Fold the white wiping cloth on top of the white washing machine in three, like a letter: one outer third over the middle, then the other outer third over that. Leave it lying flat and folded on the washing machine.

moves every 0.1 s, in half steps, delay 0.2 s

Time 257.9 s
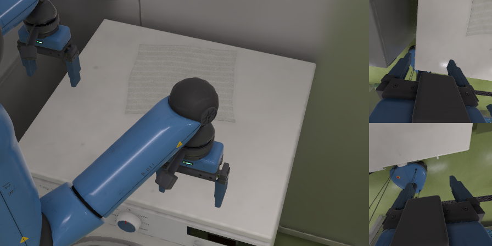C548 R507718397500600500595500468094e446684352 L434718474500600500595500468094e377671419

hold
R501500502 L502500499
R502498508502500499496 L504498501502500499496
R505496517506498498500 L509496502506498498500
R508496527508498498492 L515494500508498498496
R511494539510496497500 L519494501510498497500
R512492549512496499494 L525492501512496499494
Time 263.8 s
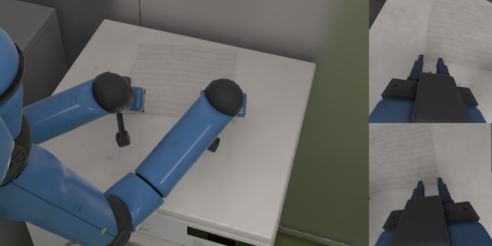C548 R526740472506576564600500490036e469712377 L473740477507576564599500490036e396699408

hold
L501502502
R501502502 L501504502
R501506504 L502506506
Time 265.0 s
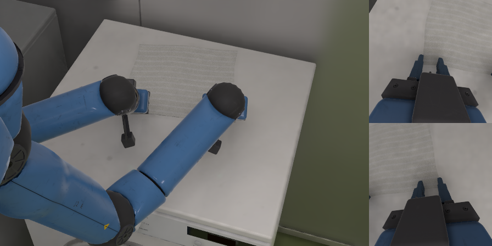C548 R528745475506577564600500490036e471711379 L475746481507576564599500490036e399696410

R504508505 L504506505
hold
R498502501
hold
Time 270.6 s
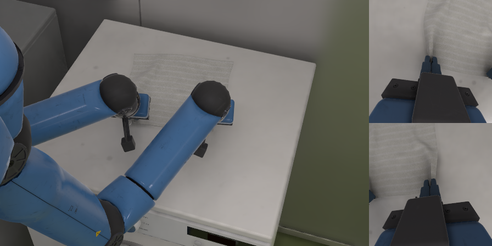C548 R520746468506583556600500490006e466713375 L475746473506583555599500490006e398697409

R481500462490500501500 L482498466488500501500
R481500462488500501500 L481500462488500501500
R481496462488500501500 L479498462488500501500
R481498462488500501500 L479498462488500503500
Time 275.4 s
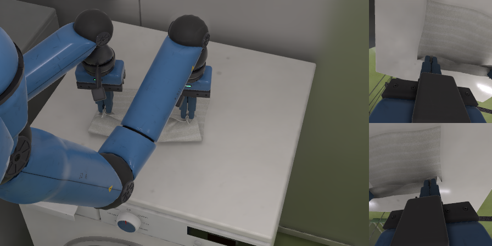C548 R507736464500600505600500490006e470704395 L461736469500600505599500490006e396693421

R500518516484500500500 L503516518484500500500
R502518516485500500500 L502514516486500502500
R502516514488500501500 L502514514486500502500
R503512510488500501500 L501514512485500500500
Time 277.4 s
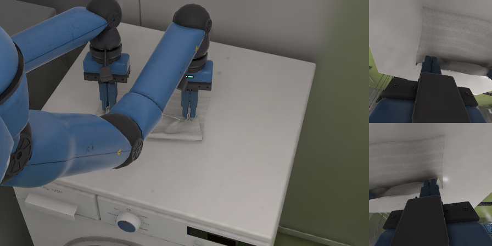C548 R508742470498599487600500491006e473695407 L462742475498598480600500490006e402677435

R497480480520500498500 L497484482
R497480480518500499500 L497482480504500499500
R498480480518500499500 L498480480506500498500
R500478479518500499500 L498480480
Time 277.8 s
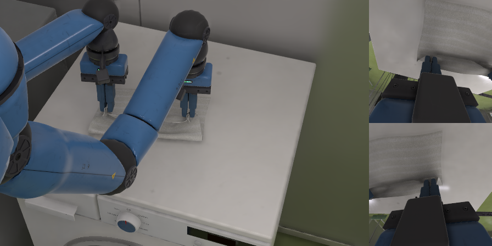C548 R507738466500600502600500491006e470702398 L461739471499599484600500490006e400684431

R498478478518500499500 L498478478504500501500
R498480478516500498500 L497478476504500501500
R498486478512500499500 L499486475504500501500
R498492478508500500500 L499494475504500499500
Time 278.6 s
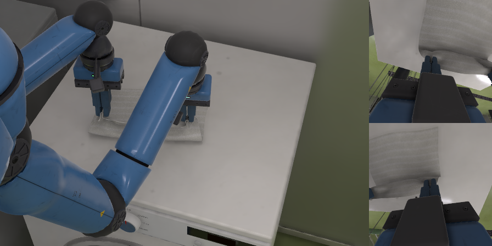C548 R506731456502597524600500490006e466711383 L460733461500600491600499490006e396692422

R499510488 L499510488506500498500
R500512492 L500510492
L499504496502500499500
hold
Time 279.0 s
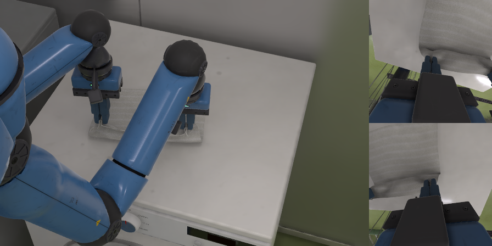C548 R506733453502597524599500490006e465712380 L460734458500600495600500490006e395695419

L499500498
hold
hold
hold
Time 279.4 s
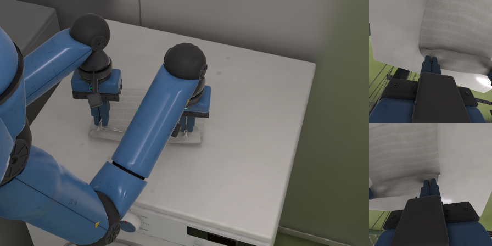C548 R506734452502597524600500490006e464713379 L460735457500600496600499490006e394696418

hold
L500500500
R499502498 L500502500
Re496492495 Le499492498
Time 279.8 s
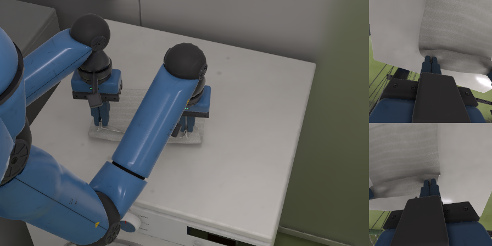C548 R506734452502597524599500490006e464713379 L460735457500600496600499490006e394696418

Re493482491 Le497482497
Re493474490 Le495474497
Re493472490 Le495472495
Re493470490 Le495470497
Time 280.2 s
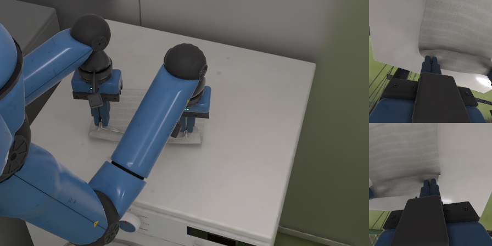C548 R506734452502597524600500490006e464711378 L460735457500600496600499490006e394694418

R498500501e493472490 Le497472497
Re493476491 Le497476497
R500498500 L500498500
Re499492496 Le499492498
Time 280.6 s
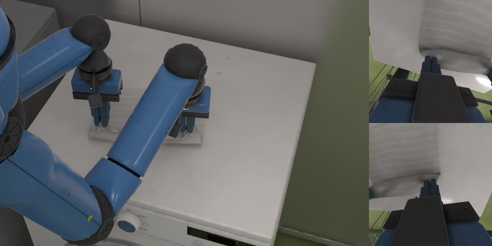C548 R506734452502597524600500490006e462704376 L460735457500600496600500490006e393688417

hold
hold
hold
hold
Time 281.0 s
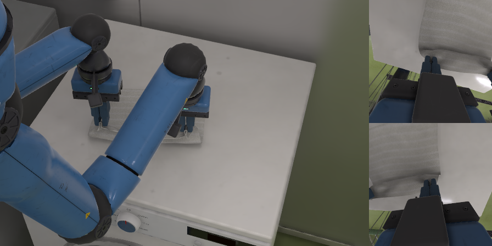C548 R506734452502597524600500490006e462702375 L460735457500600496600499490006e393685417

R501500504494500500500 L499500502498500501500
R500504506488500501500 L500502506496500501500
R499504511484500502500 L501504510494500502500
R499506513482500501500 L501506512494500500500
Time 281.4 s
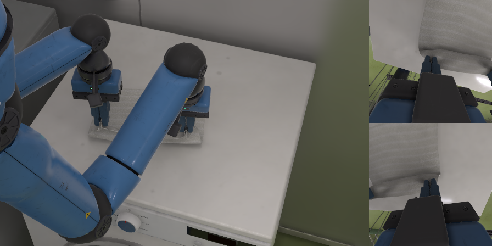C548 R506734453502598521600500490006e463701378 L460735457500600495600500490006e393685418

R501508512480500502500 L499506513492500500500
R501508512478500502500 L499508513492500500500
R501508512476500503500 L501508512492500500500
R501510512476500503500 L502510514490500501500
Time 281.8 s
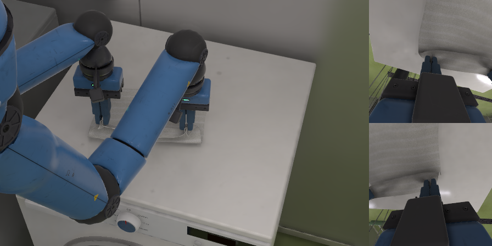C548 R506736455500600506599500490006e466697387 L460737460499599489600500490006e395682421

R501512512476500503500 L502510514490500501500
R500512515476500503500 L502510514492500500500
R499512513478500502500 L503510512492502500500
R501512512480500502500 L501510512492500500500
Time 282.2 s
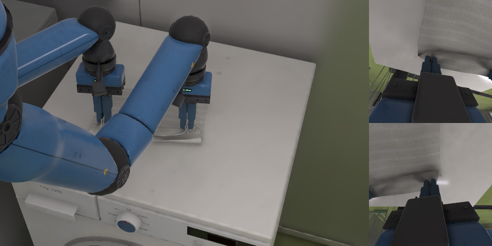C548 R506738458499599490600500490006e469692394 L460739463499599483600500491006e397678425

R503512510484500500500 L501510512494500500500
R503512510488500501500 L500510508496500501500
R500512508490500501500 L500510508496500501500
R500508506490500501500 L500508506
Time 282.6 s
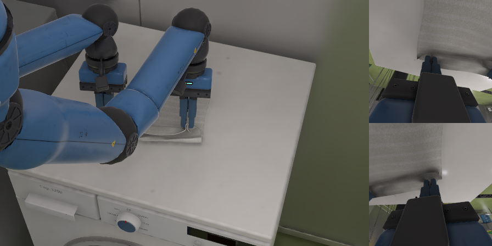C548 R507742461497596473600500490006e473683406 L461742466498597477599500490006e400670431

R499508504492500500500 L500506506498500499500
R499506504 L499508504
R499504502498500501500
R500500500
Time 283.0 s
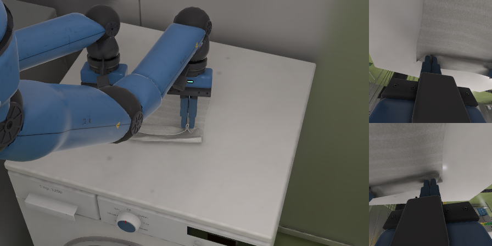C548 R507744462497594466600500490006e474679410 L461744467498597475600500490006e402667433

hold
L499500498
hold
R500498500502500499500
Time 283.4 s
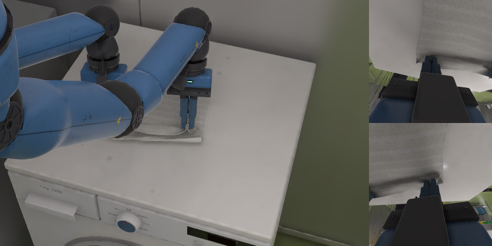C548 R507744462496594466600500490006e474678411 L461744467498597475600499490006e402666434

R499494498504500499500 L499496496
R498492494508500500500 L498494492
R500488492510500499500 L499490490
R501486487512500499500 L499488490
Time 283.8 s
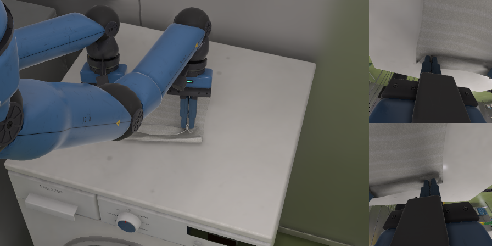C548 R507744462497594467600500490006e474679410 L461744467498597474600499490006e402667433

R500484485514500498500 L499488488498500501500
R498484486514500498500 L499486488
R498484486516500500500 L499486488
R498486486518500499500 L496488487
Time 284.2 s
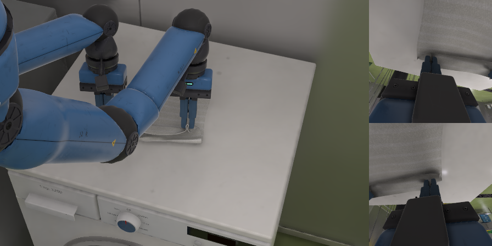C548 R507740459498597477600500490006e471688401 L461742464498597474600499490006e400671430

R498484486520500498500 L498486484
R500482485522500498500 L497486482
R501484483520500498500 L498488484
R499486482518500497500 L498490486
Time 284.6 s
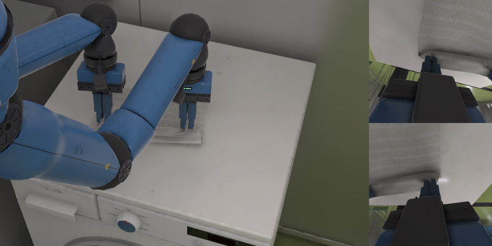C548 R506737457499600490600500491006e469693394 L460739462498596474600499490006e398674428

R498492480 L499494488
R498498480504500501500 L499498488
R499504482 L496500487
R498508480 L496502487
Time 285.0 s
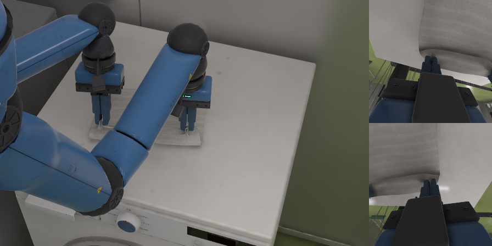C548 R506734452501600503600500491006e466698384 L460737458498597474600499490006e397678426

R499508482 L497502488
R500510484 L497504490
R501512487 L499506490
R499510490 L500504492
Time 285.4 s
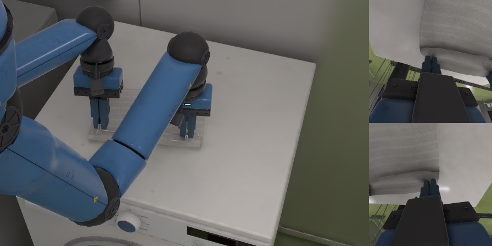C548 R506736449500600504600500491006e465699382 L459737456498596474600499490006e396679424

R500506494 L499502496
hold
R500500500
hold
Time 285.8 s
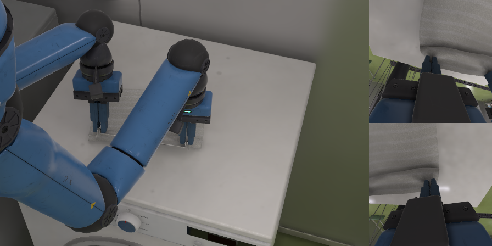C548 R506738446500600504600501491003e464700380 L459738454498596474600499490006e395680423

R500500500498500499500
R501502502 L501502502
R499502504496500499500 L499506504
R500504506494500500500 L500506506
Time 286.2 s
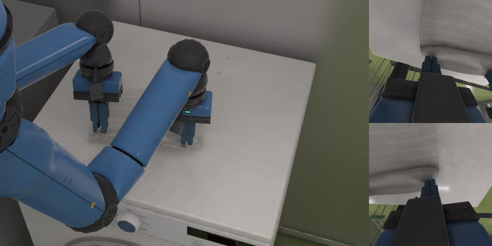C548 R506738446500600503600500491003e464700380 L459738454498596474600499490006e395680423

R500506508492500500500 L500506506498500501500
R501506510490500503500 L500508506
R501508510490500501500 L500510508
R501508510490500501500 L500508508
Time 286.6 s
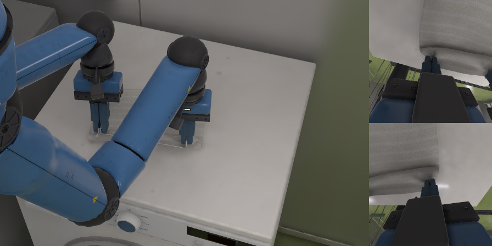C548 R506739448500600498600500491003e465698384 L459740456498596473600500490006e396679425

R500508508490500501500 L501506510
R501506510488500501500 L501506510
R501508510486500502500 L501506510
R502508514485500500500 L501506512
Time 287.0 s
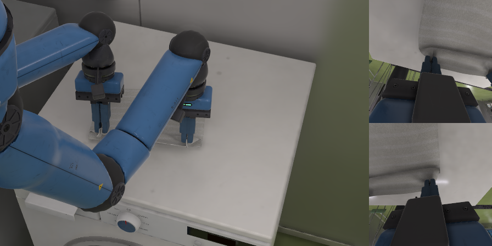C548 R506741450499599489600500491003e467695389 L459742458498596473600500490006e397677426

R502506514485500500500 L502506514
R501504512486500502500 L501506512
R499504513488500501500 L501504512
R500502515490500501500 L501500512
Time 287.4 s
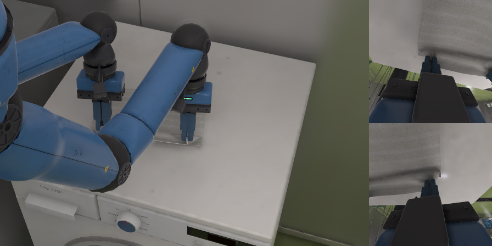C548 R507743453498598478600500490003e470691397 L460744460498596473600500490006e399674428

R502500514492500500500 L501500512
R501502512492500500500 L501502510
R499502511492500500500 L501502510
R501500510494500502500 L501502510
